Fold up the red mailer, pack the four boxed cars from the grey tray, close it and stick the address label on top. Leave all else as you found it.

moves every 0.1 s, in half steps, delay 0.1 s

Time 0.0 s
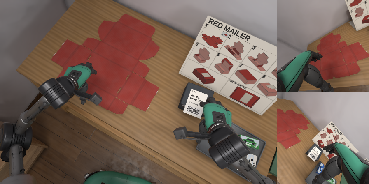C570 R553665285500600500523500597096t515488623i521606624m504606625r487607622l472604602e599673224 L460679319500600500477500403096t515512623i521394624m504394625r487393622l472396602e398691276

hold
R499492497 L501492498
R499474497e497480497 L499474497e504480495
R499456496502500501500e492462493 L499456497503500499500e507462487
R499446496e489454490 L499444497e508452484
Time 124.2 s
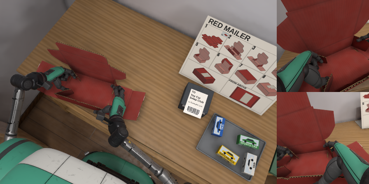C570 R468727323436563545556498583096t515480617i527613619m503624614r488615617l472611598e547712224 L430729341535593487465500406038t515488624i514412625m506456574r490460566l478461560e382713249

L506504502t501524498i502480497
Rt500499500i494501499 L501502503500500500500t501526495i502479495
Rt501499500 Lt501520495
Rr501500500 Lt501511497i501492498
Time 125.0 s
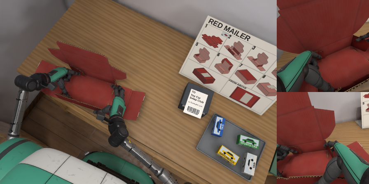C570 R468727323436563545556498583096t516479617i527614618m503624614r487615617l472611598e547712224 L430729342535593487465500406069t516511623i516396624m506456574r490460566l478461560e382713250

Lt500475504i500520504m500500497r500500497l501500497
Lt500461503i500535504
Lt501469500i501529501m500500497r500500497l501500497
Rr499500500 Lt500490499i500510500m500500497r500500497l501500497
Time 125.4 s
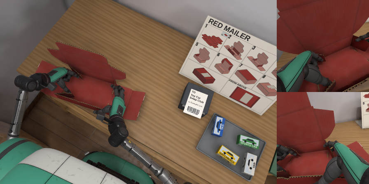C570 R468727323436563545556498583096t516479617i527613618m503624614r487615617l472611598e547712224 L430729341535593487465500406019t516476627i516427629m506456571r490460563l479461557e382713249

Lt500510500i500493500m500500497
Lt499523500i499479500m500500497r500500497l500500498
Rr501500500 Lt499525499i499478498m500500497r500500497l500499498
Lr500499498l500499499
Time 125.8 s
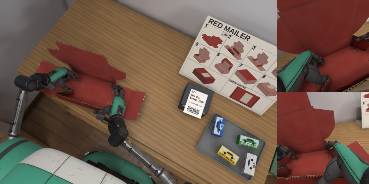C570 R468727323436563545556498583096t516479617i527613618m503624614r487615616l472611598e547712224 L430729341535593487465500406037t515489627i515416629m506456567r491460560l479461554e382713250

L499500502t500494498i500507498m500499500r499498500l500499500
L486498503499500497500t501475496i501522496m500500501
L469496508496502492500t503456491i504542490
L448496515494502487500t504455485i505542484m500500498r500499499l500499499
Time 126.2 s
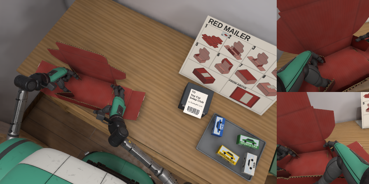C570 R468727323436563545556498583096t516479617i527613618m503624614r487615616l472611598e547712224 L428729342537592486465500406012t516473623i516435624m506456567r490459559l479460554e381713250

L432496523493500483500t503468488i504529488r500499498l500499498
L420494529495500485500t500491497i500506498m500500497r500499497
L412492532495500490500t502479494i502517495m500499498
L409486533496502492500t504469487i505526488
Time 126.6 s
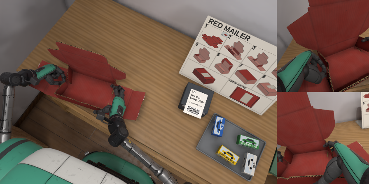C570 R468727323436563545556498583096t516479617i527613618m503624614r487615616l472611598e547712224 L415727346545588483464500407000t516458620i517448620m506456564r490458557l478459552e378710253

R499500502500500500500 L524504494501500503500t499510504i498491504m500501510r500502509l501502508
Lt500506503i499496503m500501511
Lt502493498i501508497m500501508r500501506l500501505
Rt499500500i497502499m503494503 Lt504474489i505525488m500500499r500500499l500500499
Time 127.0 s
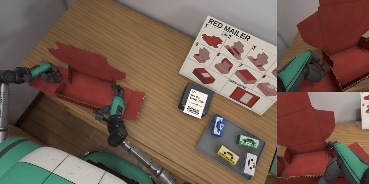C570 R468726323437563546556496583096t516479617i525613619m502624615r487615616l472611598e547712224 L416728346545588483464500407000t515462624i516443625m506457573r490460565l479461559e379711252

R499504502 Lt506464479i508534478r500500497
R500506500 L490500503499500497500t500505502i499496502m500500501r500500502l500500501
R500512500495500502500r500499500 L464494511498502495500r500500502
R501518498492500504500 L438486518498502495500
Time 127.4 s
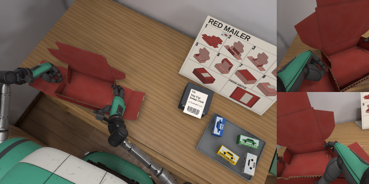C570 R468726323437563545556497583096t515479617i525613619m502624615r487616616l472611598e547712224 L414727346546587482464500407000t514458623i516447625m507457572r490460564l479461558e378710253

R501522498490500505500r499500500 L426484522496502492500r500500501
R501526498490498505500 L422486523496502492500t500501500
Ri494501500 L417492525496504492500
Rr501500500 L411500528496504492500
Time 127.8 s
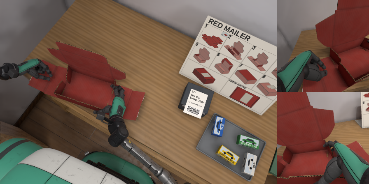C570 R468727322436563544556499583096t515479617i529614618m504625614r487616616l472611598e547712224 L399724350550584480463500407000t515462625i516444626m506457574r490460566l478461559e374706260

Rt500501500i492500500m500493503 L408512531495502490500
Rt499501500 L413518530496500492500
L427518525496500494500
L448514520497500497500
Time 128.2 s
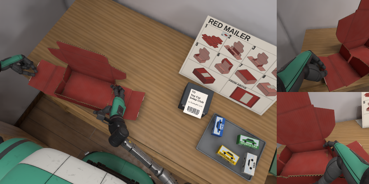C570 R468727322436563543556499583096t517478617i528613619m504626614r487616616l472611598e547712224 L382726355555581477461500408000t515462625i516444626m506457574r490460566l478461559e370700268

L473508511
hold
hold
L501502503500498500500
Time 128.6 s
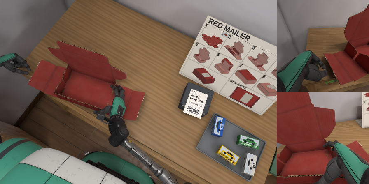C570 R468727322436563543555499583096t517479617i528613619m504626614r487616616l472611598e547712224 L377727357556580476461500408000t515462625i516444626m506457574r490460566l478461559e369699271

hold
L506526502
L515556499502500501500
L532554494
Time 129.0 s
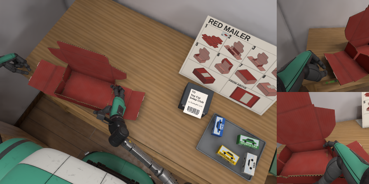C570 R468727322436563543555499583096t516479617i528613619m504626614r487616616l472611598e547712224 L378732357556580477462500408000t515462625i516444626m506457574r490460566l478461559e371700270

L548524490
L556500486
L559496485
L556498486
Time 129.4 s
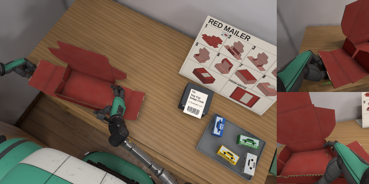C570 R468727322436563543555499583096t516479617i528613619m504626614r487616616l472611598e547712224 L388735354556580477462500408000t515462625i516444626m506457574r490460566l478461559e374705264

L553500487
L543496488505506498500
L529486489511514493500
L520476490516520491500
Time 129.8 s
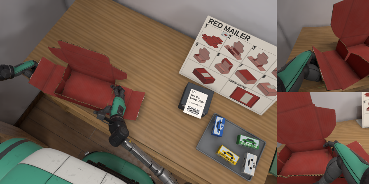C570 R468727322436563543555500583096t516479617i528613619m504626614r488616616l472611598e547712224 L397734351556580478460503409000t515462625i516444626m506457574r490460566l478461559e376708261

L517472493520522490500
L518470492522524491500
L521470488523526489500i500500499
L523470483523528489500t500506500i499494499
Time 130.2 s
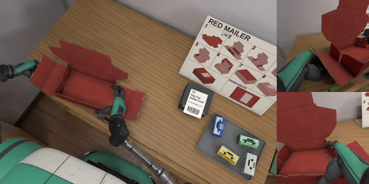C570 R468727322436563543555500583096t516479617i527613619m504626613r488616616l472611598e547711224 L400728350558579481447518417000t515462625i516444626m506457574r490460566l478461559e378709261

L521470478523528489500t500504500
L520468475525528490500t500505500i499492500
L518468474525528490500t500508500i499489499
L523466478526530488500t500513500i500483499
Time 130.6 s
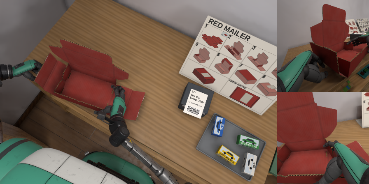C570 R468728322436563543555500583096t515479617i527613619m504627613r488616616l472611598e548711224 L404721345560578483435536433005t515467625i515437625m507457574r490460566l478461559e379710261

L530466487526530488500t500512500i500483499
L538470490526530488500i500486500
L540478489526530488500
L542486490526530488500e498496512
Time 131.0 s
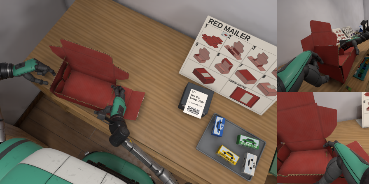C570 R468728322436563543555500583096t515479617i527613619m503627613r488616616l472611598e548711224 L410715342563576485426552456027t515480625i515419624m506457574r490460566l478461559e381711264

L541496493526530488500t500503500i500497501e496494511
L534510495524528487500t500504500i501497501e495492513
L525522496523528489500t500504500i501498501e495492515
L517532500523526489500t500507500i501495500e488488517
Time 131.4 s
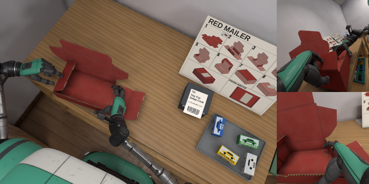C570 R468728322436563543555500583096t516479617i527613619m503627613r488616616l472611598e547711224 L418715340566573485425565485033t515484625i515415625m506457574r490460566l478461559e380709267

L509538503523526489500t500504500i500498500e486484522
L511542504523526489500t500506500i500497500e490482528
L520542505524526492500t500502500i500501501e495482532
L520536503518520498500i501503501e496488524
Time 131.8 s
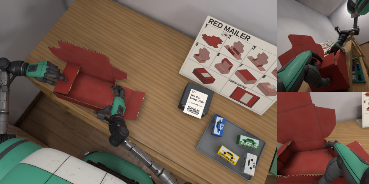C570 R468728322436564543556500583096t517479617i527612619m503627613r487617615l472611598e547711224 L420722340569571485429571507040t515489625i515411625m506457574r490460566l478461559e378706272

L512530502510510508500t501493500i501507501
L508528501505502517500t500489499i501509500m500500499r500500499l501500499
L506532500503500522500i500510500r500500498
L506532500501500526500m500501501l500500498
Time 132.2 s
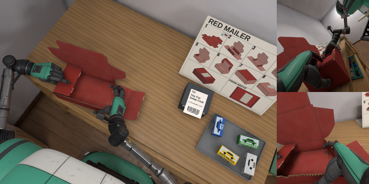C570 R468728322436564543555500583096t517478617i527612619m503628613r487618615l472611598e547712225 L421725340564576487426565518039t516488624i515414625m506455570r490460565l479461559e376704273

L506534500502498530500t499494500m500502502r500500498
L504534499503498533500t499493500i501507500l500500499
L501532498502498535500t500493500i501507500m500503504
L498532499501500534500t500494500i501507500m500503504r500499499l501500499
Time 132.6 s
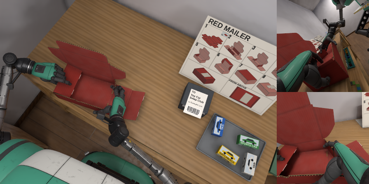C570 R468728322436564543555500583096t518478617i527612619m504628613r487619615l472611598e547712225 L421726341547588492415548520031t516483624i515420625m507454565r490460563l479461557e372701272

L498534499501500534500t500494499i500507499r500499498l500499498
L498534499499498525500t500494499i500507499m500502504r500499497
L498532499498498512500m500502503l500499498
Lt500498500i500503500r500499498
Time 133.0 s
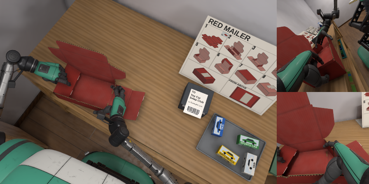C570 R468728322436564543555500583096t518478617i527612619m504628613r487619615l472611598e547712225 L421727341529596495407529522022t516477624i515426625m507454562r490459560l478460555e370699272

L496530499t500499500i500501500m500502505r500500499
Lt500500501m500502507r500500501l500501501
Li500499500m500502508r500501502
R499518502 L496526499497500503500t500497500i500502500m500502509r500501502l500501502
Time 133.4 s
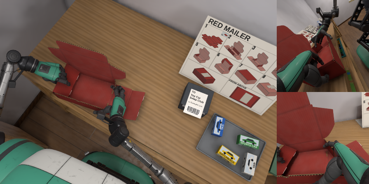C570 R468728322436564543556500583096t518478617i527612619m504628613r487619615l472611598e547712225 L420727341529596495407529522022t515478624i515426625m506455561r490459560l478460555e370698273

R499512502 L494516500498508512500t500494499i500505500m500502508
R500508500 L491508501500512517500t500493499i501507500l501500500
R500506500 L493508502500510513500t500494499m500501506r500499499
R500508500496500505500r501498501 Lt500496499i501508499
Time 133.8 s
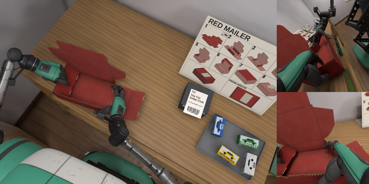C570 R468727322436564542556501583096t516478617i526612619m503628613r487619615l472611598e547712225 L419726341521598495406521528015t515472624i515427626m507456565r490459562l479460556e368696275

Lt500496499i501509498m500500502r500499498l500499498
Lt500498500i501507499r499499498
Lt500500501i501505499
L497510501497498501500m500501503
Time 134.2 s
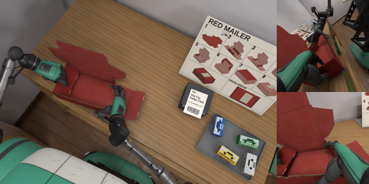C570 R468727322435563542556501583096t515479617i526612619m503628613r487619615l472611598e547712225 L419726341520598495407521529014t515471624i515428625m507455565r490458559l479459554e368696275

R498508499 L498504499498498506500t500497499i500508499m500501504r500501501l500501501
L500494500502498513500
R500506500 L500490500502498513500t501495499i501509499r500501502
Lt500496499m500500503l501500501
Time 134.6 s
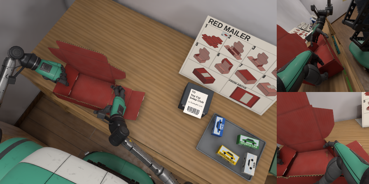C570 R468727322435563542556501583096t515479617i526612619m503627613r487619615l472611598e547712224 L419725341514599496405515528012t515470624i515429625m507457568r490459561l478460555e367695276

L500498500
Lt500495499
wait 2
L500510500i500507499
L500524500501500503500
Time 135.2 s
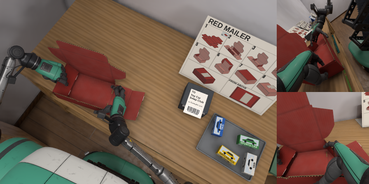C570 R468727322435563542556501583096t515479617i526611619m503627613r487619615l472611598e547712224 L419725341514599496405514528011t515470624i515430625m507457569r490459562l479460556e367695275

Rm501491504 L500530500t501494499
R498508499 L500534500501500504500t501493498i501507498
L499534502t500493498i501508498m500501502
L497532501t500491498i501508498r500499499l500500499
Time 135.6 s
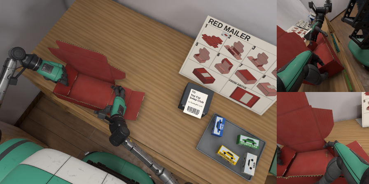C570 R468727322435563542555501583096t515479617i525611620m503627613r487619615l472611598e547711225 L420727341512599498405512528010t516471624i515435624m507455564r490459562l479460556e368695275

hold
Lt501488497i501508498m499502504r500499498
hold
Lt501486496i501509498m500502503l500499499
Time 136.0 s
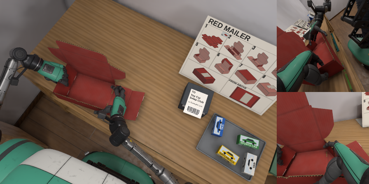C570 R468727322435563542555501583096t515479617i526611620m503627613r487619615l472611598e547711225 L420727341511599498405511529010t515471624i516437624m506454563r490458560l478460555e367695275

L495528502494500498500t501485496i501510497r500500499
Lt501484495i502510497m500502502r500500498l500499498
Lt501483495i502511497
L493526502t501481494i502512496
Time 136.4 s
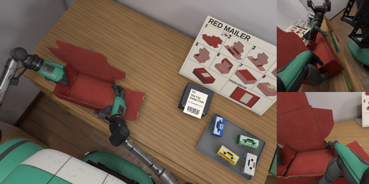C570 R468727322435563542555501583096t515479617i525611620m503627613r487619615l472611598e547712225 L420727341511599498405511529010t515471624i516438624m507453563r490458558l478459553e368695275

Lt502480494i502513496m500503503l501500500
L491524501i502514495r500500501l501500501
Lt502478493i502515495m500503504
Lt502477492i503516494
Lt502476492i503517494
L493524502
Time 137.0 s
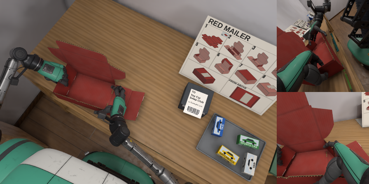C570 R468727322435563542555501583096t515479617i525611620m503627613r487619615l472611598e547712225 L420727341511599498405511529009t515470624i516439624m506453563r490458559l479459553e367695275

Lt503475491i503519493m500503503
Lt503474490i504520492
Lt503473489i504521491m500503502r500500499
Lt503472489l500500499
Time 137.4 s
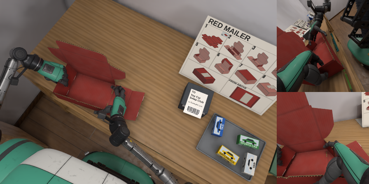C570 R468727322435563542555501583096t515479617i525611620m503627613r487619615l472611598e547712224 L420727341511599498405511529008t515470624i518439624m507453563r490458559l479459553e367695275

Lt503471488i500522490
Lt503470487i499523489
Lt503472489i501522490m500502501
L498524499t502487496i502510496m500501501
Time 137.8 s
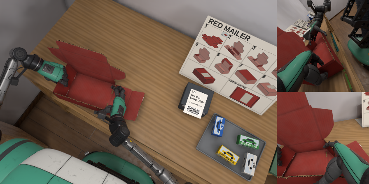C570 R468727322435563542556501583096t515479617i525611620m503627613r487619615l472611598e547712224 L420727341511599498405511529008t515470624i519440624m506453563r490458558l478459553e367695275

L504522495494500494500t501500500i501500500m500500501
L508524494t501501500i503499501
L513526494t501500500i502497501
L513528494t501499499i501497500m500500502
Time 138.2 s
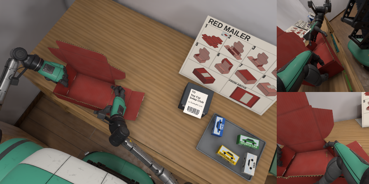C570 R468727322435563543556501583096t515479617i525611620m503627613r487619615l472611598e547712224 L421728340513599497405513529014t515475624i519439624m506453561r490458558l478459553e368695275

L513532494t501499499i501495500m500500502r500500501l500500501
L508526496t501499499i499491501m500503505r500500504
Li497489501m500503510r500502507l501503503
Lt500496500i494490501m500503510r500503510l501501505
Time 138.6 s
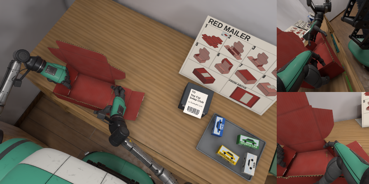C570 R468727322435563543556501583096t515479617i525611620m503627613r487619615l472611598e547712224 L422730340513599497405513529026t515484624i520431625m506455565r490457557l478459553e369696275

Rr501497501 Lt501488499i497503499l501501505
Lt501476496i500519496m500501500r500501503l500499502
Lt503462490i504533490m500500497r500500498l500499498
Rr501498501 Lt505456485i505532486r500499498l501500497
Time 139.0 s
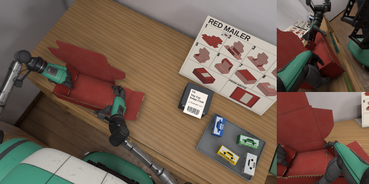C570 R468727322435563543556501583096t515479617i525611620m503627613r486619615l472611598e547712224 L422731340513599497405513529021t515483624i516438623m506457572r490458563l478460558e369696275

Lt503464490i502513495m500500497l501499498
Lt503473493i501502499m500500497r500500497l501499498
Lt502481497i500495502m500500497r500500497
L502506501t501488498i499497501m500500498r500500498
